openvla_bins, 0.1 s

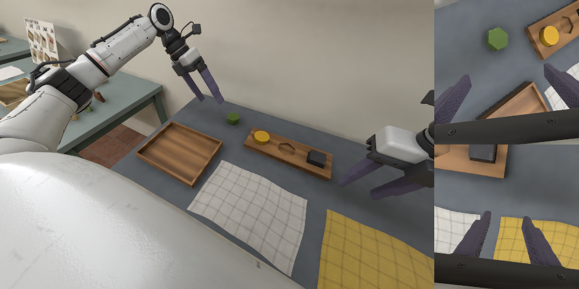R 342 102 350, 5 59 81, 87 37 -32, 55. L -28 -174 553, 50 64 59, 55 29 -78, 128. Base. Camera 451, 0 -64 -76

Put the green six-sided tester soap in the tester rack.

128 128 128 128 128 128 110 137 125 126 135 127 139 255 128 128 128
